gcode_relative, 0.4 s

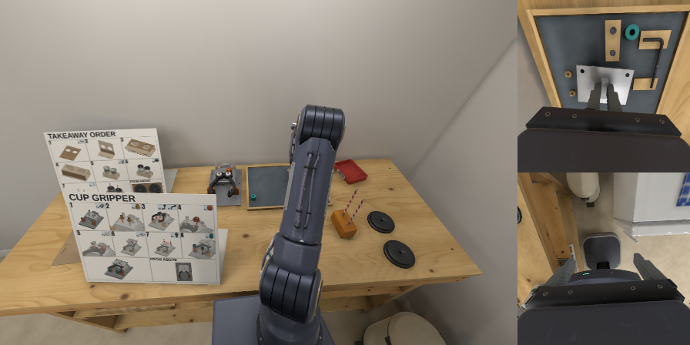R 374 -49 254, 0 0 -100, 0 -100 0, 110. L 219 679 51, 1 -1 -100, -15 -99 1, 11. Base. Head 84 45. Camera -19 83 687, 7 70 -71, 99 -11 0

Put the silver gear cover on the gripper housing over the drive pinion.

T2 G91 G1 X-20.4 Y3.3 Z45.5 A0.0 B0.1 C7.0 S0.4
